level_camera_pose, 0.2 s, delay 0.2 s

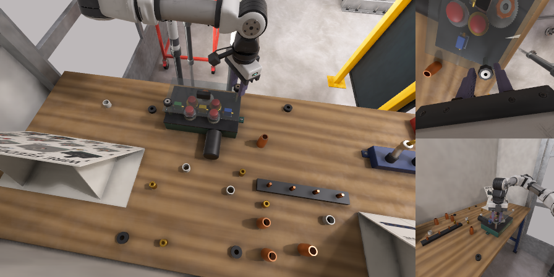R 97 487 425, 0 100 0, -48 0 88, 35. Base. Camera 609, 0 90 44, 100 0 0
R524622356500600500452500588035 B500500500

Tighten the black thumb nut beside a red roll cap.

R524622356501600500402501522035
